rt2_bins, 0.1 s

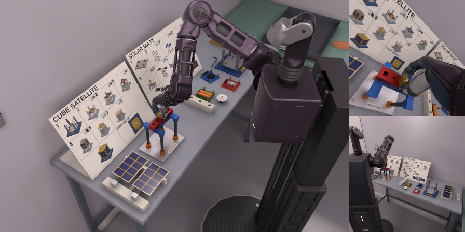R 455 -111 185, -1 0 -100, 75 -67 -1, 21, tips 11 22 104, 20 55 105, 5 57 105, -8 34 52, -18 33 46. Base. Camera 347 788 1099, 4 -70 -71, -100 -6 0

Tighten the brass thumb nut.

0 128 128 128 128 128 113 235 128 128 128 128 128 128 128 128 128 128 128 128 128 128 128 128 128 128
